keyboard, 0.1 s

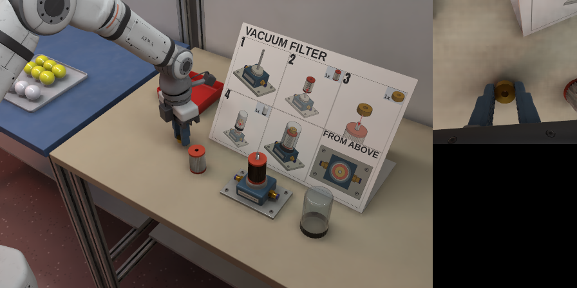R -111 776 892, 0 100 0, 57 0 -82, 24. Base. Camera 799, -2 67 74, 100 3 0

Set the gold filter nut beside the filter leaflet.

> f1 x24
